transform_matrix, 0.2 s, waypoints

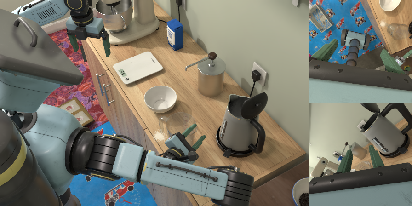R 345 -400 1036, 93 -36 -9, -34 -71 -61, 42. L 421 -8 1284, 0 0 -100, 0 -100 0, 110. Camera -395 -546 2056, 62 25 -75, 30 -95 -7
right matrix: -0.154 -0.342 0.927 0.345 -0.598 -0.714 -0.363 -0.400 0.786 -0.611 -0.094 1.036; gripper: 0.042
left matrix: 1.000 0.001 0.000 0.421 0.001 -1.000 0.000 -0.008 0.000 0.000 -1.000 1.284; gripper: 0.110

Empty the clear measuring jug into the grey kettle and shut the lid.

right matrix: -0.253 -0.316 0.915 0.363 -0.706 -0.587 -0.398 -0.458 0.662 -0.746 -0.074 1.057
left matrix: 1.000 0.001 0.000 0.422 0.001 -1.000 0.000 -0.007 0.000 0.000 -1.000 1.284
